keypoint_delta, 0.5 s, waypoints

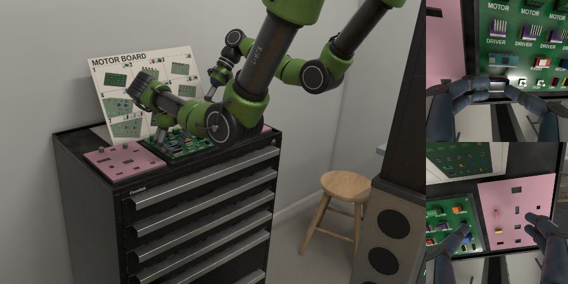R 47 504 1369, 3 100 2, 79 -4 61, 95, tips 0 -57 146, 12 56 147, -12 56 147. L -99 555 1126, 12 99 8, 77 -14 62, 21, tips 0 20 129, 12 -19 130, -12 -19 131. Base. Camera 593, 1 43 91, 100 -3 0

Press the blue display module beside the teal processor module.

R500500500532499525468502476t500522500i500479500m500480500 L500511499488503491512499510t500493497i500505498m500505498 B500500500
